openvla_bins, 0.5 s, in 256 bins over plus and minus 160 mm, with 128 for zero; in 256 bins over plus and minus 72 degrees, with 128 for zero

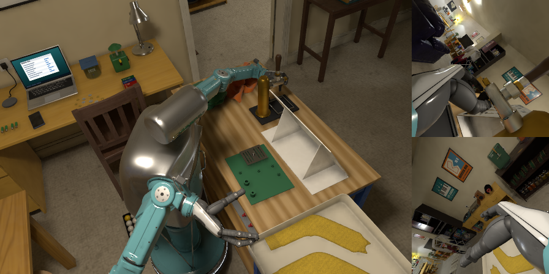R 105 196 817, 97 -22 5, 22 87 -44, 96, tips 15 -12 123, 21 106 124, 4 106 125. L 379 -270 1632, 0 62 -78, -99 9 7, 16, tips 15 -25 124, 16 -69 125, 6 -43 72. Base. Camera 1223, -11 -67 -73

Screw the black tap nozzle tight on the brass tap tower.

128 128 128 128 128 128 255 128 128 128 128 128 128 128 128 128 128 128 128 127 123 123 0 129 112 122 130 144 123 128 128 125 128 128 128
